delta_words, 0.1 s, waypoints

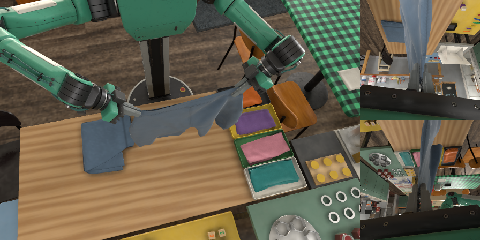R -119 726 352, 67 74 6, -24 14 96, 3. L 212 725 433, -62 74 -25, 23 -13 -96, 3. Base. Camera 1293, 3 91 41, 100 -3 0

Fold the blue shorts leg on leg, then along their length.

R left 1 up 1 away 2 tipaway 0 close 2 L up 2 away 2 tipnear 1 close 3 B501500500
